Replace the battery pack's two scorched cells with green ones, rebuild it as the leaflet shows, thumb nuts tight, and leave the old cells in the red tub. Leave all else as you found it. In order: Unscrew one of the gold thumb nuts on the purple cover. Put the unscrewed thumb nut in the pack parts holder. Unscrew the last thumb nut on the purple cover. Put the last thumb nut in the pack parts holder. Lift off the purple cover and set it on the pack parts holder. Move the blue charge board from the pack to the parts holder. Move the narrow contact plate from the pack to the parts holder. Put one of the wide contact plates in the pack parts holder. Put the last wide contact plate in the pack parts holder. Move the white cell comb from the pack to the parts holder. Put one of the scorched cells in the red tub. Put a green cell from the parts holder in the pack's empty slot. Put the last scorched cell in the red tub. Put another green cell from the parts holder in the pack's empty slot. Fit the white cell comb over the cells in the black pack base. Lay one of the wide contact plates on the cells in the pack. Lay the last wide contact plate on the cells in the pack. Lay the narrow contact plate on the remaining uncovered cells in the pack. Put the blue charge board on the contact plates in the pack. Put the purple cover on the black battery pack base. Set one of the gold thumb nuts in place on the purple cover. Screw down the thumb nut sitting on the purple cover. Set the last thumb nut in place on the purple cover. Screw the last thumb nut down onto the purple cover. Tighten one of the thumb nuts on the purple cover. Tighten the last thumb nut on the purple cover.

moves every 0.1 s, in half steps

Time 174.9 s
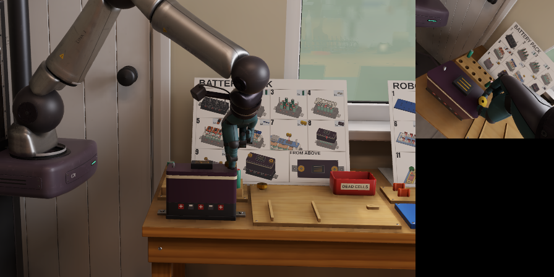C513 R511587594500600500481500598009t516529624i515563626m506544565r490542557l479540552e451492603

R497498497500472500500m500501498r499501499l500501499
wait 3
Rt500508498i501490497
Rt501500500i500499500
Rt500498500i500502500
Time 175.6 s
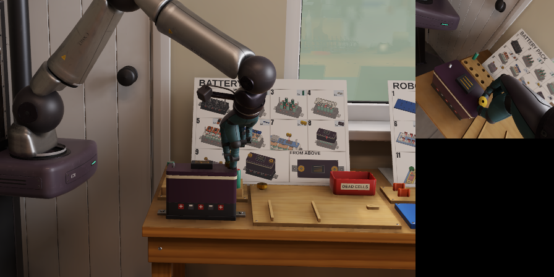C513 R511587594500600500474500597011t516529624i515564626m506545563r490542556l478541551e453494603

Rt500496500i500504500
Rt500489500i500511499m500500502r500500502l500500502
Rt499489500i500515498m500499506r500499504l501498503
Ri500510499m500500506l501498505
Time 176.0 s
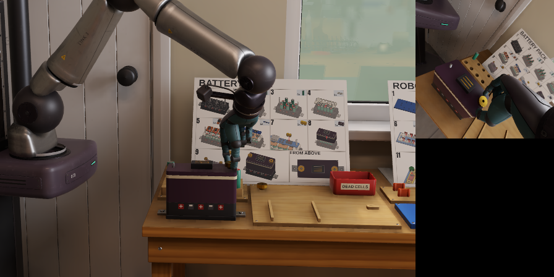C513 R511587594500600500474500597026t515519624i515575625m506545566r490542558l478540553e453494603

Ri500503500m500500506r500499506l500499503
Rm500499505l500500502
Rm500499504r500499504l500500502
Ri500499500r500500502l501499502
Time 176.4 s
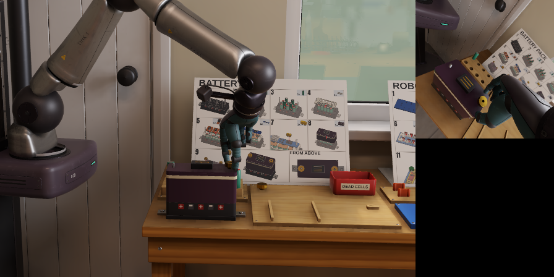C513 R511587594500600500474500597030t515516624i515578625m506544573r490540565l478539557e453494603

Rm500500501r500500502l501500502
R497498499l501500502
R497498497
R498498494
R499498492
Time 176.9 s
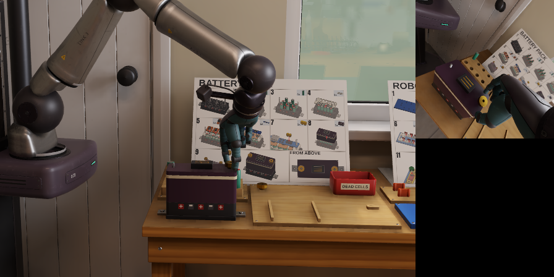C513 R511587594500600500474500597030t515516624i515578625m506544574r490540566l479539559e453494603

R500498489
R501498485
R495498474
R483498455
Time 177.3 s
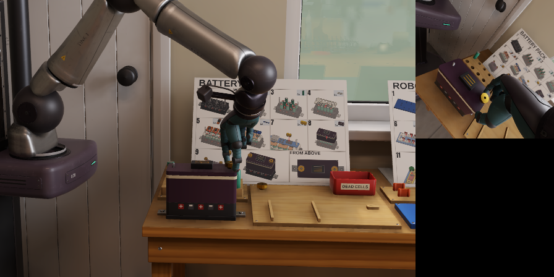C513 R511587591500600500474500597030t515516624i515579625m506544574r490540566l479539559e453494602

R479498444
R487498443
R508500459i500493500
R529500485i500494500
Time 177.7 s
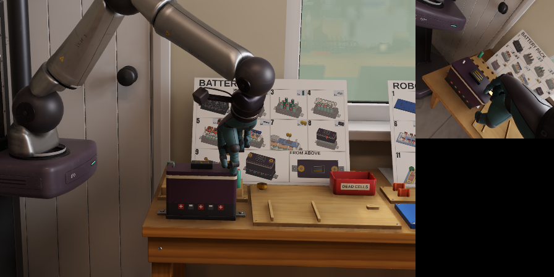C513 R510587582500600500474500597030t515516624i515578625m506544574r490540566l479539559e454495598

R538500516i500499500
R538498539
R528498551i499504500
R512500555i498509501e504498526
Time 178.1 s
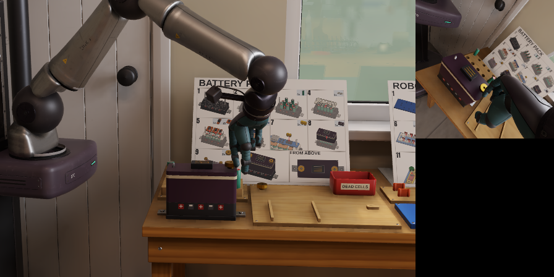C513 R516586587500600500474500597024t515516624i516565623m506544574r490540566l479539559e457498598

R492502541i498515502
R469502520i498518502
R458500490i500513500
R459498464i500502500
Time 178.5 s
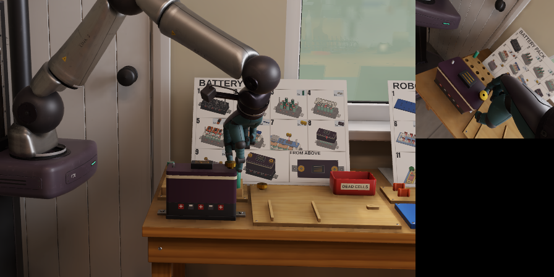C513 R512587590500600500474500597033t515516624i514584625m506544574r490540566l479539559e455495601

R471500451i501496500
R485500450i501492500
R505498462i501488500
R526498484i500488500
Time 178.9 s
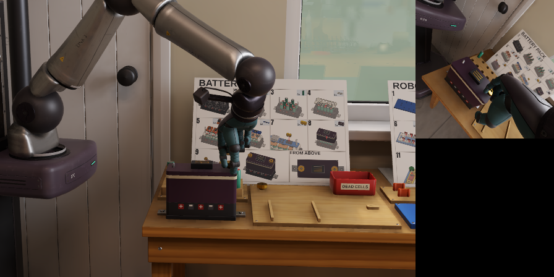C513 R510587583500600500474500597031t515516624i515580625m506544574r490540566l479539559e454496598

R535500514
R538500537i500501500
R527498550
R512500555i498510500
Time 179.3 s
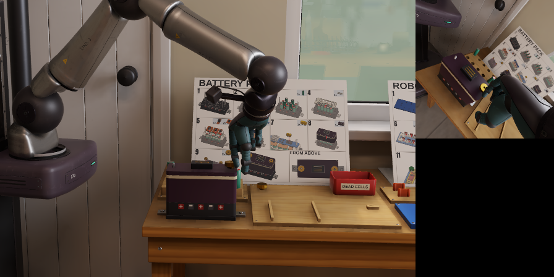C513 R516586587500600500474500597023t515516624i516565624m506544574r490540566l479539559e457498598

R491500544i498515501
R470502522i498519502e485484516
R458500490i499514501e483484506
R458498462i500502500
